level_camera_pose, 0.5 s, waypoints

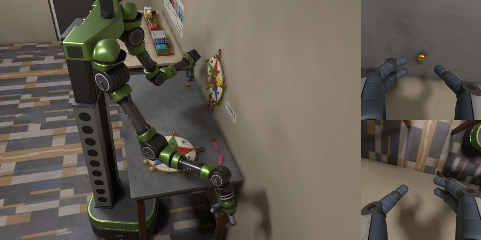R 244 1205 746, 0 100 0, -53 0 85, 46, tips 0 -32 146, 12 31 146, -12 31 147. L 113 1225 1968, -1 100 0, -28 0 96, 48, tips 0 33 145, 12 -32 147, -12 -32 146. Base. Camera 2110, 2 64 77, 100 -4 0
R561801436500600500447500585046t500500500i500500500m500500500 L528806742499600500472500596048t500500500i500500500m500500500 B500500500

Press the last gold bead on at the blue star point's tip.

R561801436500600500446500584046t500501500i500498500m500499500 L529809742499600500473499596046t500499500i500501500m500502500
